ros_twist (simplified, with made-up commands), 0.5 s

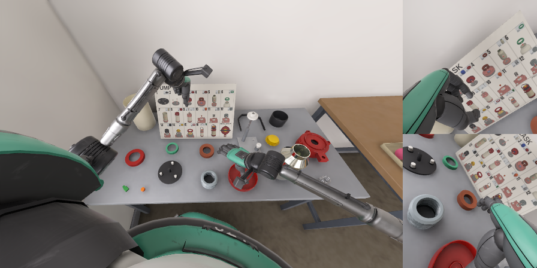R 375 -7 794, 2 0 -100, 59 81 1, 96, tips 15 -36 106, 21 130 107, 4 130 108, -13 131 104, -31 125 83. L 519 239 983, 0 -1 -100, -96 -27 1, 12, tips 15 -28 125, 15 -66 125, 6 -44 74, -10 -40 66, -22 -39 59. Base. Head 19 48. Camera 106 26 1343, 57 22 -79, 32 -95 -2

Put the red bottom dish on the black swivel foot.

right_twist: {linear: {x: 0.014, y: -0.114, z: -0.042}, angular: {x: -0.02, y: 0.00, z: -0.07}}
right_gripper: {position: 0.096}
right_thumb: {thumb_x: 0.000, thumb_y: 0.000, thumb_z: 0.000}
right_index: {index_x: 0.000, index_y: 0.000, index_z: 0.000}
right_middle: {middle_x: 0.000, middle_y: 0.000, middle_z: 0.000}
right_ring: {ring_x: 0.000, ring_y: 0.000, ring_z: 0.000}
right_little: {little_x: 0.000, little_y: 0.000, little_z: 0.000}
left_twist: {linear: {x: 0.000, y: 0.000, z: 0.000}, angular: {x: 0.00, y: 0.00, z: 0.00}}
left_gripper: {position: 0.012}
left_thumb: {thumb_x: 0.000, thumb_y: 0.000, thumb_z: 0.000}
left_index: {index_x: 0.000, index_y: 0.000, index_z: 0.000}
left_middle: {middle_x: 0.000, middle_y: 0.000, middle_z: 0.000}
left_ring: {ring_x: 0.000, ring_y: 0.000, ring_z: 0.000}
left_little: {little_x: 0.000, little_y: 0.000, little_z: 0.000}
cmd_vel: {linear: {x: 0.000, y: 0.000}, angular: {z: 0.000}}
head: {pan: 0.00, tilt: 0.00}
